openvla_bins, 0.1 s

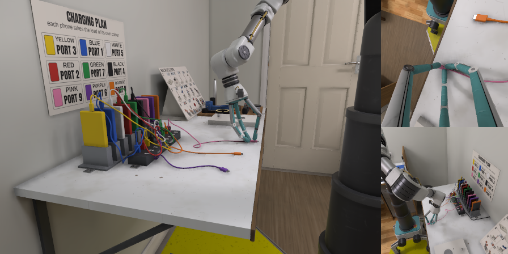R 215 42 910, 33 94 10, -85 25 47, 10, tips 0 -18 200, 7 4 200, -8 4 200. Base. Camera 286, -2 -97 -25

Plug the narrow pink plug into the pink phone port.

131 129 125 128 125 127 15 128 128 128 128 128 128 128 128 128 128 128 128
